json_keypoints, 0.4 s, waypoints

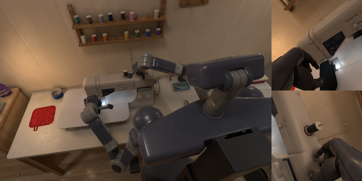R 496 145 1057, 7 -28 -96, 91 41 -5, 22, tips 15 21 124, 15 73 125, 6 44 74, -10 40 66, -21 39 60. L 401 455 972, 31 2 -95, -95 -6 -31, 12, tips 15 -28 125, 15 -66 126, 6 -44 74, -10 -40 66, -22 -39 60. Base. Camera -184 306 1749, 63 -11 -77, -22 -97 -4
{"right": {"points": [487.9, 178.5, 1172.0, 477.3, 136.4, 1058.1, 515.4, 153.4, 1056.0], "thumb": [15.4, 21.2, 124.4], "index": [15.3, 72.5, 125.2], "middle": [6.1, 43.6, 74.3], "ring": [-10.0, 40.3, 65.7], "little": [-21.5, 38.7, 60.0]}, "left": {"points": [363.3, 452.7, 1086.5, 385.2, 454.1, 967.4, 415.8, 455.9, 977.4], "thumb": [15.5, -27.7, 124.7], "index": [15.4, -66.2, 125.9], "middle": [6.4, -43.7, 74.1], "ring": [-10.0, -40.0, 66.0], "little": [-21.6, -39.1, 59.9]}, "base": [0.0, 0.0, 0.000]}

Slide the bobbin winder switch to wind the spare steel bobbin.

{"right": {"points": [488.0, 177.4, 1172.0, 477.6, 135.4, 1058.2, 514.9, 151.9, 1056.1], "thumb": [15.7, 21.8, 124.0], "index": [15.0, 69.5, 124.6], "middle": [6.1, 43.6, 74.1], "ring": [-10.1, 40.4, 65.5], "little": [-21.3, 38.7, 60.0]}, "left": {"points": [363.2, 452.2, 1086.7, 385.1, 453.7, 967.6, 415.9, 455.5, 977.7], "thumb": [15.6, -28.3, 124.6], "index": [15.3, -66.0, 125.9], "middle": [6.4, -43.8, 73.6], "ring": [-10.0, -39.7, 65.8], "little": [-21.5, -39.1, 60.0]}, "base": [-0.2, 0.0, 0.000]}
